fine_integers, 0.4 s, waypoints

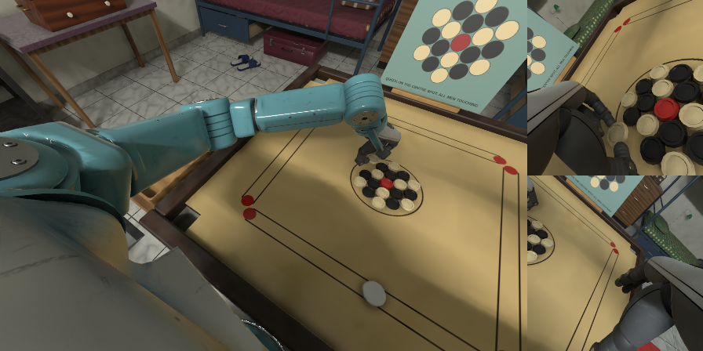R 526 -211 871, 0 0 -100, 100 0 0, 96, tips 15 -12 123, 21 106 124, 4 106 125. L 668 86 722, 0 0 -100, -92 38 0, 14, tips 18 -26 106, 18 -66 108, 6 -44 69. Camera 222 49 1143, 44 40 -81, 67 -74 0
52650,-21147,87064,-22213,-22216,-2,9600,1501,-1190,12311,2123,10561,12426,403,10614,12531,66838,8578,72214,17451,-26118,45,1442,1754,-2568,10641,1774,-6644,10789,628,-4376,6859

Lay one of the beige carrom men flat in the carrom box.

52642,-21158,87037,-22218,-22212,8,9600,1501,-1189,12311,2123,10560,12426,403,10614,12531,66841,8589,72599,17450,-26115,31,1039,1643,-2754,10535,1835,-6217,10653,628,-4378,6466
